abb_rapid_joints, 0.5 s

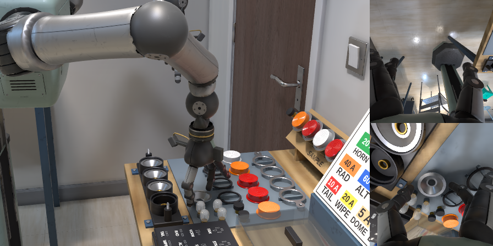R joints 107 39 -127 116 -61 2 111, 460 -212 35, 0 0 -100, 63 78 0, 70, tips 0 -45 145, 23 100 131, 0 43 147, -23 101 131. L joints 137 55 -133 121 -76 20 -121, 447 318 194, 0 0 -100, 0 -100 0, 126, tips 0 76 145, 23 -100 131, 0 -74 147, -23 -100 131. Torso joints 755. Base. Camera 305 -1280 646, 10 92 -37, 99 -11 1
T_ROB_R: MoveAbsJ [107.4,39.3,-126.8,115.7,-61.3,1.6,111.1], vmax, fine, tool0;
T_ROB_R: g_MoveTo 69.9;
T_ROB_R: Set_thumb [0.0,-44.6,144.8];
T_ROB_R: Set_index [23.0,100.1,131.4];
T_ROB_R: Set_middle [0.0,43.0,146.7];
T_ROB_R: Set_ring [-23.0,100.7,131.0];
T_ROB_L: MoveAbsJ [136.8,55.3,-132.6,121.2,-75.5,19.9,-121.1], vmax, fine, tool0;
T_ROB_L: g_MoveTo 126.1;
T_ROB_L: Set_thumb [0.0,75.5,145.0];
T_ROB_L: Set_index [23.0,-100.2,131.4];
T_ROB_L: Set_middle [0.0,-74.1,146.5];
T_ROB_L: Set_ring [-23.0,-100.2,131.4];
Set_torso [754.8];
Set_base [0.0,0.0,0.0];

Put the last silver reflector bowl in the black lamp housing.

T_ROB_R: MoveAbsJ [104.5,40.3,-123.9,115.1,-63.2,0.1,110.2], vmax, fine, tool0;
T_ROB_R: g_MoveTo 70.2;
T_ROB_R: Set_thumb [0.0,-44.4,144.8];
T_ROB_R: Set_index [23.0,103.2,128.4];
T_ROB_R: Set_middle [0.0,43.3,146.7];
T_ROB_R: Set_ring [-23.0,103.2,128.5];
T_ROB_L: MoveAbsJ [136.5,55.4,-132.7,121.3,-75.3,19.7,-121.1], vmax, fine, tool0;
T_ROB_L: Set_thumb [0.0,75.7,144.9];
T_ROB_L: Set_index [23.0,-103.4,128.2];
T_ROB_L: Set_ring [-23.0,-103.4,128.2];
Set_torso [756.8];
Set_base [-0.1,0.0,0.0];
